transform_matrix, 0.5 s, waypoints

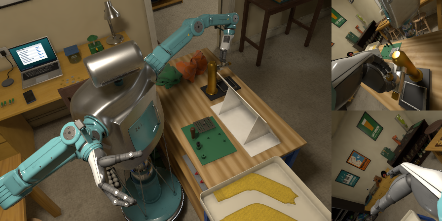R 408 -357 642, 93 37 0, 35 -89 -29, 96, tips 15 -12 123, 21 106 124, 4 106 125. L 243 672 252, -1 0 -100, -25 97 0, 33, tips 15 -23 124, 24 -70 125, 6 -70 125. Base. Camera 696 -556 1223, -42 54 -73, 85 51 -11
right matrix: 0.105 0.354 0.929 0.408 -0.271 -0.889 0.369 -0.357 0.957 -0.291 0.002 0.642; gripper: 0.096; thumb: 0.015 -0.012 0.123; index: 0.021 0.106 0.124; middle: 0.004 0.106 0.125
left matrix: -0.969 -0.245 -0.006 0.243 -0.245 0.969 -0.001 0.672 0.006 0.000 -1.000 0.252; gripper: 0.033; thumb: 0.015 -0.023 0.124; index: 0.024 -0.070 0.125; middle: 0.006 -0.070 0.125
base: 0.000 0.000 0.000

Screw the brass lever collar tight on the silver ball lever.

right matrix: 0.106 0.353 0.930 0.408 -0.272 -0.889 0.369 -0.357 0.957 -0.291 0.002 0.641
left matrix: -0.540 -0.842 -0.003 0.242 -0.842 0.540 -0.006 0.672 0.007 0.000 -1.000 0.252; thumb: 0.016 -0.023 0.124; index: 0.024 -0.071 0.125; middle: 0.006 -0.071 0.125
